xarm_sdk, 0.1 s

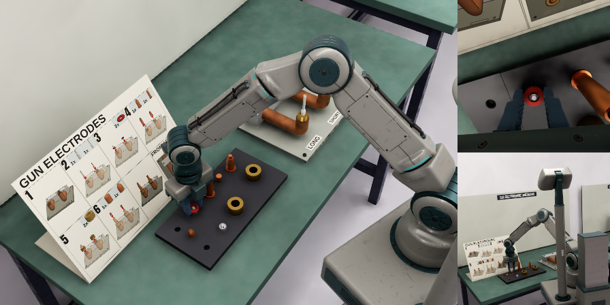R 476 371 859, 0 -1 -100, 11 -99 1, 25. Camera -264 745 1979, 55 -37 -75, -58 -82 -3
arm.set_servo_cartesian([475.7, 370.7, 858.9, 179.5, 0.2, 6.4])
arm.set_gripper_position(195)

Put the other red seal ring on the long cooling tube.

arm.set_servo_cartesian([476.1, 368.9, 894.7, 179.6, 0.2, 6.4])
arm.set_gripper_position(0)
